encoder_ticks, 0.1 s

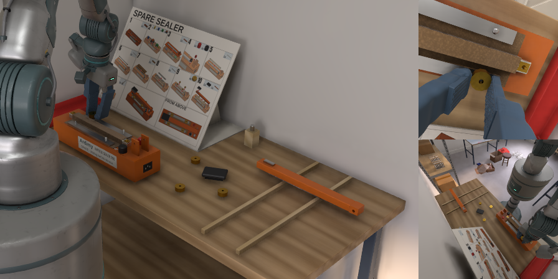R joints -43 47 101 16 28 20, 434 415 83, -3 15 -99, -15 98 15, 23. Torso joints 255. Base. Camera -418 -1043 895, 58 67 -47, 77 -64 4
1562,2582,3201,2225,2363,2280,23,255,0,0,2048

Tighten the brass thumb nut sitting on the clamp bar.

1562,2579,3208,2230,2349,2336,17,255,0,0,2048
